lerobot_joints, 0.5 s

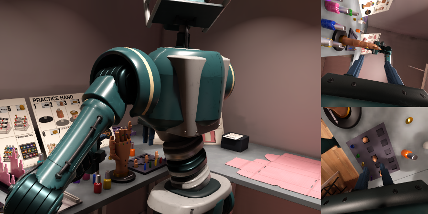R joints 95 68 -118 117 -100 68 -29, 374 -308 110, 0 0 -100, 98 -19 0, 30. L joints -13 51 -36 130 137 -17 -19, 291 43 183, 38 -93 0, 0 0 100, 56. Torso joints 455. Base. Camera -479 772 527, 58 -79 -18, -79 -60 7
{"right_j1.pos": 94.9, "right_j2.pos": 68.2, "right_j3.pos": -118.1, "right_j4.pos": 117.3, "right_j5.pos": -99.6, "right_j6.pos": 68.2, "right_j7.pos": -28.7, "right_grip.pos": 27, "left_j1.pos": -12.6, "left_j2.pos": 51.4, "left_j3.pos": -36.5, "left_j4.pos": 129.7, "left_j5.pos": 137.4, "left_j6.pos": -16.6, "left_j7.pos": -19.1, "left_grip.pos": 51, "t1.pos": 455.0, "forward.pos": 0.0, "left.pos": 0.0, "turn_left.pos": 0.0}

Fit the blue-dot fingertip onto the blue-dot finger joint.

{"right_j1.pos": 90.5, "right_j2.pos": 65.5, "right_j3.pos": -120.6, "right_j4.pos": 113.6, "right_j5.pos": -103.0, "right_j6.pos": 62.3, "right_j7.pos": -28.0, "right_grip.pos": 27, "left_j1.pos": -12.9, "left_j2.pos": 51.0, "left_j3.pos": -36.3, "left_j4.pos": 129.2, "left_j5.pos": 137.4, "left_j6.pos": -17.1, "left_j7.pos": -19.5, "left_grip.pos": 51, "t1.pos": 457.8, "forward.pos": 0.0, "left.pos": 0.0, "turn_left.pos": 0.0}
